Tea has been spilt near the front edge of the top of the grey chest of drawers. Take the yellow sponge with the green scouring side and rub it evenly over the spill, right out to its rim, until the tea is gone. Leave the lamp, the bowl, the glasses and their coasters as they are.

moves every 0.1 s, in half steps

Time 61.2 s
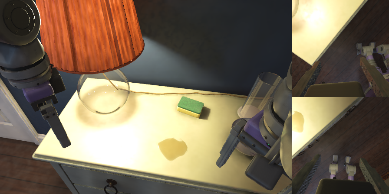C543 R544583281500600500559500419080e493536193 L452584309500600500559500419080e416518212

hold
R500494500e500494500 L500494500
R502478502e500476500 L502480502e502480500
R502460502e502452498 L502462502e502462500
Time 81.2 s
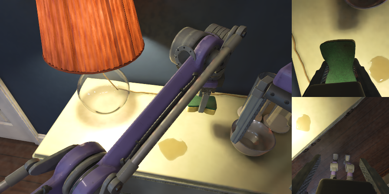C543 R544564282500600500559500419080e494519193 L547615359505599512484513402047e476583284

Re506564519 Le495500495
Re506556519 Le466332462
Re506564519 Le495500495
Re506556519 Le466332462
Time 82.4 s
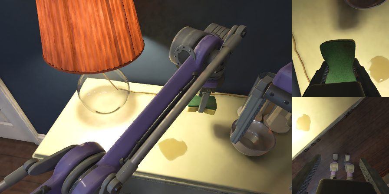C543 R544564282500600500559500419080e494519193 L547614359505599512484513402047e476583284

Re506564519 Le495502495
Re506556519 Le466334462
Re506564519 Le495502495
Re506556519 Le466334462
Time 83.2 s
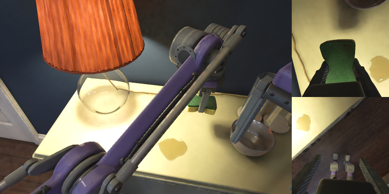C543 R544564282500600500559500419080e494519193 L547614359505599512484513402047e476583284

hold
hold
L500508502
L502518502498500502500
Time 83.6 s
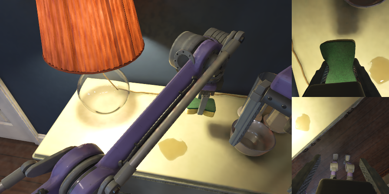C543 R544564282500600500559500419080e494522194 L547615359505599512484513402047e475583283

L498514498
L497512495498500500500
L499516496496500501500
L500520500
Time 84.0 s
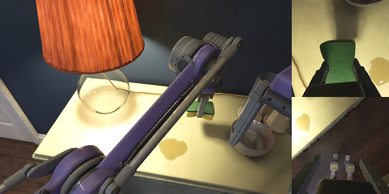C543 R544564281500600500559500419080e494522193 L547618358505599510484511402047e475585283

L498520500496500503500
L498520498496500503500
L497522496496500503500
L497524496496500501500
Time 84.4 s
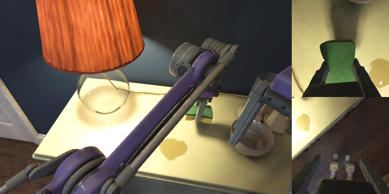C543 R544564281500600500559500419080e494522193 L546623358503600508484508402047e475587283

L500524498496500501500
L500524500496500503500
L500522498496500503500
L500520498496500503500
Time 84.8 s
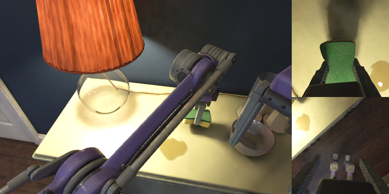C543 R544564281500600500559500419080e494522193 L546628358501600505484505401047e475588283

L500520500496500501500
L500520500496500501500
L500518498
L502516498498500502500
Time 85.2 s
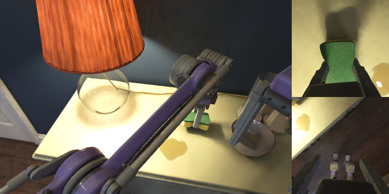C543 R544564281500600500559500419080e494522193 L546632357501600503484503401047e475588284

L502512500
L502508500498500500500
L500506500
hold
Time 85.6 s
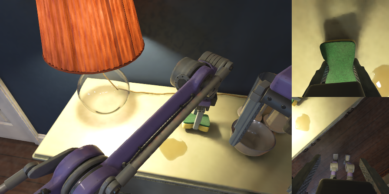C543 R544564281500600500559500419080e494522193 L546634357500600502484502401047e475586283

hold
hold
L500488500
L498478502502500500500
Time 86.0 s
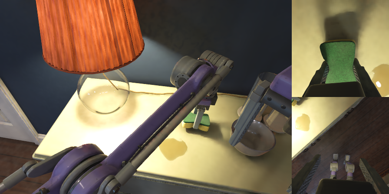C543 R544564281500600500559500419080e494522193 L546633357500600502484502401047e474585283

L496468501504500499500
L494462501504500499500
L494456499504500499500
L494452499504500499500
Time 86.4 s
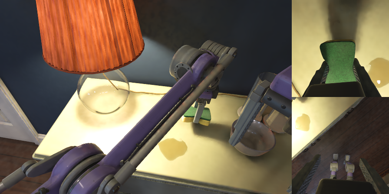C543 R544564281500600500559500419080e494522193 L545624358501600505484505401047e474584283

L494448499504500499500
L494446499506500499500
L492446500506500499500
L492446500506500499500
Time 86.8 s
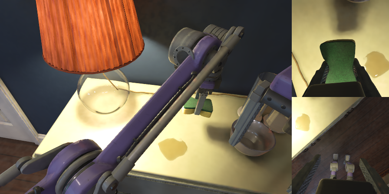C543 R544564281500600500559500419080e494522193 L544612357502600509484509402047e474580283

L492446500506500499500
L491448498
L493452497504500501500
L494456499504500501500
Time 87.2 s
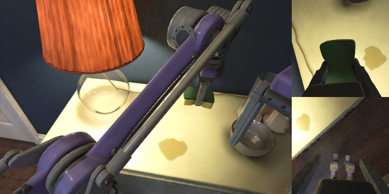C543 R544564281500600500559500419080e494522193 L542601357501599513484513402047e474573282

L496466499504500499500
L494474501
L496486501502500500500
hold
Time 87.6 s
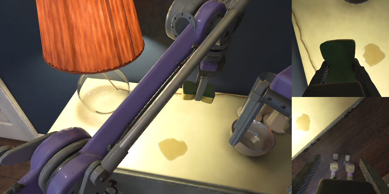C543 R544564281500600500559500419080e494522193 L541596357502599514484514402047e473569281

hold
hold
R500498500 L500498502
R502484502e502484500 L503484504e506494507
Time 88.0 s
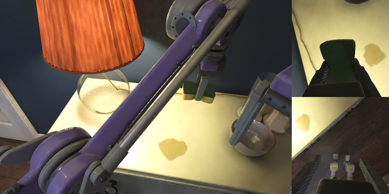C543 R544564281500600500559500419080e494522194 L541596357502599514484514402047e473569281

R505466503e501458496 L505464503e520508518
R505456503502500498500e502436489 L507452505500500498500e528522529
R505466505500500500500e500430490 L505468503500500500500
R499480504e503446495 L495488497e535564532
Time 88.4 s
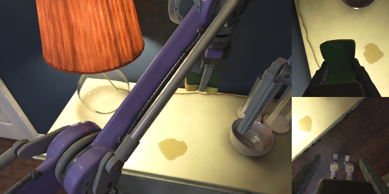C543 R545555282501600500559500419080e494512192 L542587358503599515484515402047e477569285

R496496501498500502500 L491502494498500502500
Re499496496 Le506526507
R493500493e500502500 Le500500500
hold
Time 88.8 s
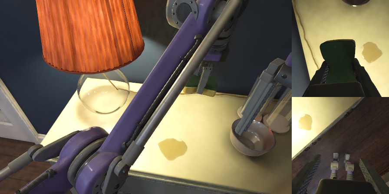C543 R544556281500600500559500419080e494509191 L541589357502599514484514402047e479576287

hold
hold
hold
hold
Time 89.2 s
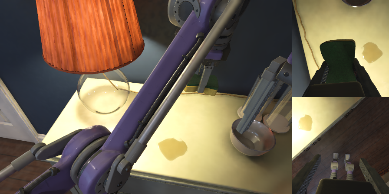C543 R544556281500600500559500419080e494508191 L541588357502599514484514402047e480576287

hold
hold
hold
hold
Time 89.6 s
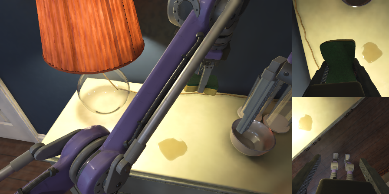C543 R544556281500600500559500419080e494508191 L541588357502599514484514402047e479575287

hold
hold
hold
R502500502 L513500512
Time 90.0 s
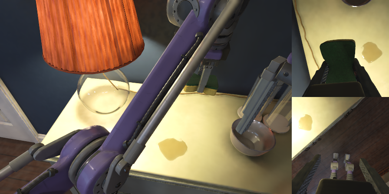C543 R544556281500600500559500419080e494508191 L541588357502599514484514402047e479575287

L525500521
L530502525
L527504523e492422489
Re500498500 L520510518e489432488
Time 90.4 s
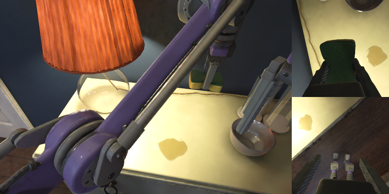C543 R544555281501600500559500419080e494508191 L547588362502599514484514402047e479563286

Re500502500 L515516513e489440488
Re500510502 L510534510e487460486
Re501510504 L506532509e487464488
Re501510504 L504532509e487464488
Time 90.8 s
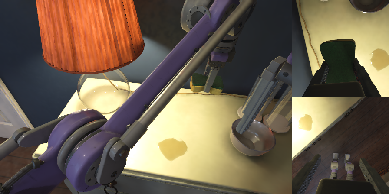C543 R544556281500600500559500419080e494507191 L549595364502599514484514402047e479563286

Re500508502 L508536511e488464490
Re500508502 L510538510e487450486
Re500508502 L508540509e490468492
Re500508502 L506538507e490462490
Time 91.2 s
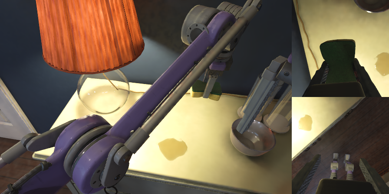C543 R544556282500600500559500419080e494507191 L550602366502599514484514402047e480568287

Re500508502 L506538507e487444486
Re500508502 L506538507e485426485
Re500508502 L505538505e484416483
Re500508502 L505538505e482400481
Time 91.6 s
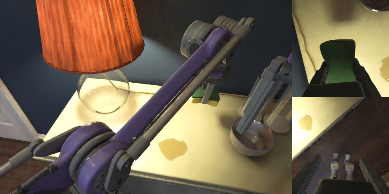C543 R544556281500600500559500419080e494507191 L551610368502599514484514402047e480573288

Re500508502 L503538504e481384479
Re500508502 L502540502e479366478
Re500508502 L500538500e479350478
Re500508502 L500524500e479332476
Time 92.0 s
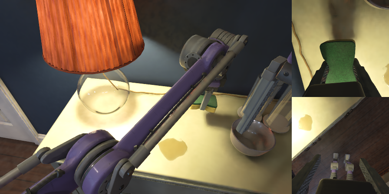C543 R544556281500600500559500419080e494507191 L552620368502599514484514402047e480580288

Re500508502 Le479326476
Re500508502 Le479326476
Re500508502 Le479326476
Re500508502 Le479326476
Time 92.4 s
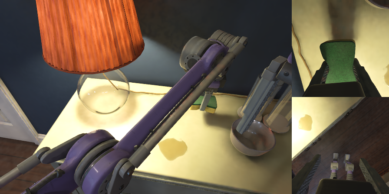C543 R544556281500600500559500419080e494507191 L552620368501599514484514402047e480579288

Re500508502 Le479326476
Re500508502 Le479326476
R502490502 L505488503
hold
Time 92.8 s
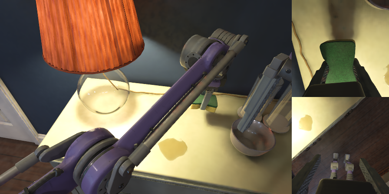C543 R544555282500600500559500419080e494507191 L552618369502599514484514402047e480578288

hold
hold
hold
hold
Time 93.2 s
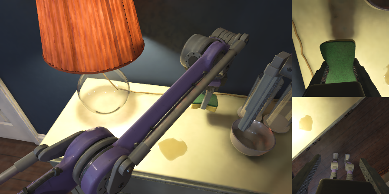C543 R544555282500600500559500419080e494507192 L553618369502599514484514402047e480577288

hold
hold
hold
L505498503
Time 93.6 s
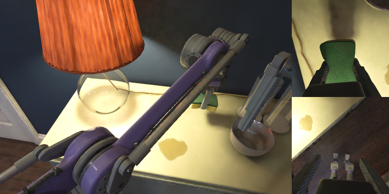C543 R544555282500600500559500419080e494507192 L553618369502599514484514402047e480577288

L507496505
L505492503
L500492500e498490500
L500488500
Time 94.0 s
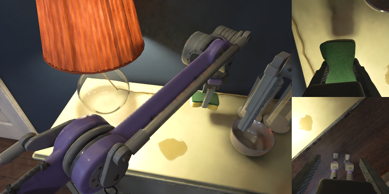C543 R544555282500600500559500419080e494507192 L553617369502599514484514402047e480567287

L500486498e497478496
L498480498500500500500e495472497
L497476496e495468495
L495472497e495472497
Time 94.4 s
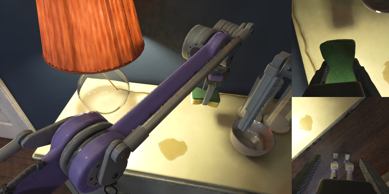C543 R544555282500600500559500419080e494507192 L553612369502599514484515402047e479565287

L497470496
L497470495
L497470495e495472495
L494468493e493462493
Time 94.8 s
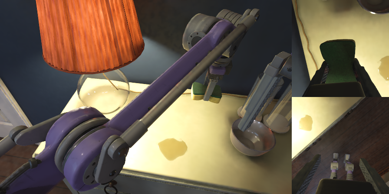C543 R544555282500600500559500419080e494507192 L552606368502599515484515402047e479562286

L493468493e490452492
L493468493e487440488
L490470492
L490474492
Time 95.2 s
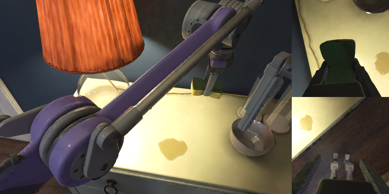C543 R544555282500600500559500419080e494507192 L551600366502599514484514402047e477554285

L490480490
L495488495
hold
hold
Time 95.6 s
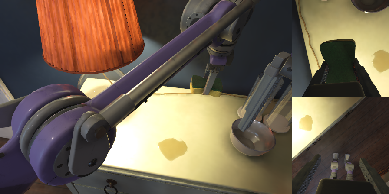C543 R544555282500600500559500419080e494507192 L549597365502599514484515402047e476548283

hold
hold
hold
L496506493
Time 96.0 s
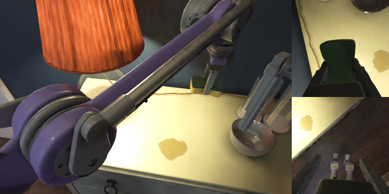C543 R544555282500600500559500419080e494507192 L549597365502599514484515402047e476548283

L489512486
L481516479
R500500500 L476518474
L476522470
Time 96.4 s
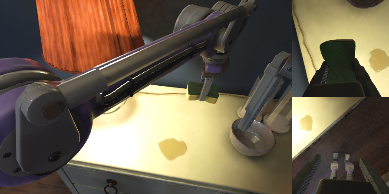C543 R544555282500600500559500419080e494507192 L545601360502599515484515402047e471535278

L473526469
L470528465
L468530464
L468534462
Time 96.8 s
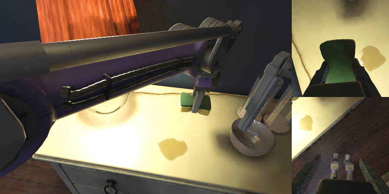C543 R544555282500600500559500419080e494507192 L539607353503599515484515402047e466525272

L467536460
L467536458
L464534456
L466534456
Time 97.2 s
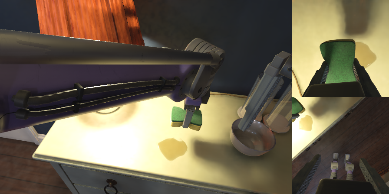C543 R544555282500600500559500419080e494507192 L531615343503599515484515402047e462518267

L469536457
L467538460
L467536460
L469534459
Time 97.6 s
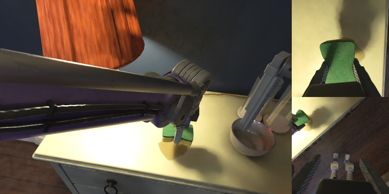C543 R544555282500600500559500419080e494507192 L525623334502599515484515402047e459515263

L472532461
L474530464
L477528466
L479524470
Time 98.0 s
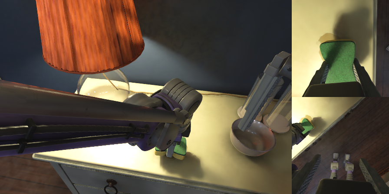C543 R544555282500600500559500419080e494507192 L519629327502599515484515402047e457513261

L481520475
L483518479
L486516482
hold
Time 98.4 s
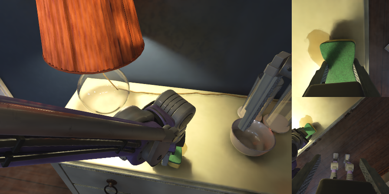C543 R544555282500600500559500419080e494507192 L516633323502599515484515402047e457512260

L497502496
hold
hold
hold
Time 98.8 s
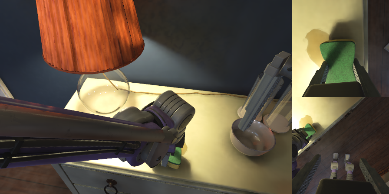C543 R544555282500600500559500419080e494507192 L516633322502599514484515402047e457512260

hold
L500502500
L498506498
L498508498
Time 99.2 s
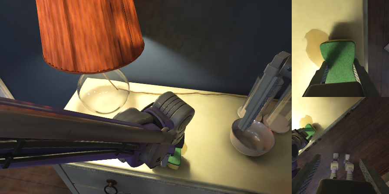C543 R544555282500600500559500419080e494507192 L516634322502599514484515402047e457512260

L498506498
hold
hold
hold
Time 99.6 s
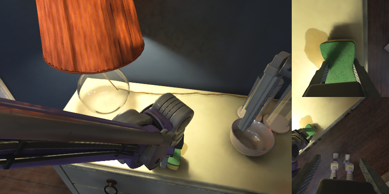C543 R544555282500600500559500419080e494507192 L515634322502599514484515402047e457512260

L504504499498500500500
L506506499496500501500
L506508499
L504506499
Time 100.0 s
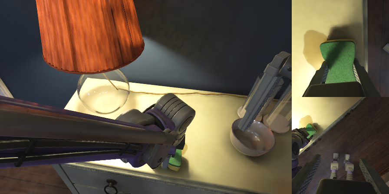C543 R544555282500600500559500419080e494507192 L516635322502599513484513402047e458513261

L504504499
L502504502
L503502505
L504502511
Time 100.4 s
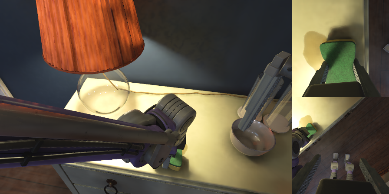C543 R544555282500600500559500419080e494507192 L517636322502599513484513402047e459514262

L505502513
L503502516
L502500518
L502500518
